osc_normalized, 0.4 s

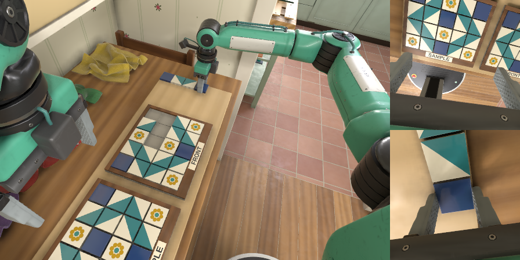R 487 -657 868, -1 -1 -100, -8 -100 1, 45. L 577 -82 1154, 0 0 -100, 0 -100 0, 110. Base. Camera 399 15 1435, 8 -62 -78, -96 -25 9

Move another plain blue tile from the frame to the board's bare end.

[0.003, -0.001, 0.003, 0.013, -0.005, -0.001, -0.08, 0.000, 0.000, 0.000, 0.000, 0.000, 0.000, -1.00, 0.000, 0.000, 0.000]
